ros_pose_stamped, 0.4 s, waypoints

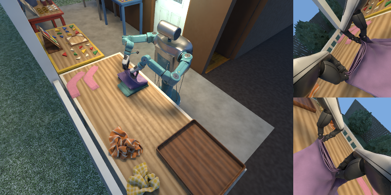R 563 -79 1004, -4 -2 -100, 90 43 -5, 0, tips 15 37 126, 21 52 126, 5 51 127. L 565 61 1002, -4 1 -100, -90 44 4, 0, tips 16 -37 125, 22 -50 126, 5 -48 126. Base. Camera 1139 935 1970, -41 -49 -77, -79 61 4
right_pose: {position: {x: 0.5628, y: -0.0790, z: 1.0040}, orientation: {x: -0.532, y: -0.846, z: 0.020, w: 0.013}}
right_gripper: {position: 0.0000}
right_thumb: {thumb_x: 0.0155, thumb_y: 0.0366, thumb_z: 0.1258}
right_index: {index_x: 0.0211, index_y: 0.0518, index_z: 0.1259}
right_middle: {middle_x: 0.0048, middle_y: 0.0509, middle_z: 0.1271}
left_pose: {position: {x: 0.5646, y: 0.0615, z: 1.0020}, orientation: {x: 0.530, y: -0.847, z: -0.016, w: 0.013}}
left_gripper: {position: 0.0000}
left_thumb: {thumb_x: 0.0161, thumb_y: -0.0373, thumb_z: 0.1247}
left_index: {index_x: 0.0220, index_y: -0.0501, index_z: 0.1256}
left_middle: {middle_x: 0.0046, middle_y: -0.0478, middle_z: 0.1259}
base: {forward: 0.0000, left: 0.0000, turn_left: 0.000}

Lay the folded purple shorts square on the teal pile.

right_pose: {position: {x: 0.6396, y: -0.0793, z: 0.9049}, orientation: {x: -0.529, y: -0.838, z: 0.115, w: 0.073}}
right_thumb: {thumb_x: 0.0198, thumb_y: 0.0744, thumb_z: 0.1070}
right_index: {index_x: 0.0192, index_y: 0.0291, index_z: 0.1143}
right_middle: {middle_x: 0.0054, middle_y: 0.0363, middle_z: 0.1182}
left_pose: {position: {x: 0.6407, y: 0.0615, z: 0.9056}, orientation: {x: 0.527, y: -0.840, z: -0.110, w: 0.071}}
left_gripper: {position: 0.0001}
left_thumb: {thumb_x: 0.0189, thumb_y: -0.0706, thumb_z: 0.1086}
left_index: {index_x: 0.0180, index_y: -0.0270, index_z: 0.1136}
left_middle: {middle_x: 0.0051, middle_y: -0.0354, middle_z: 0.1185}
base: {forward: 0.0000, left: 0.0001, turn_left: 0.000}
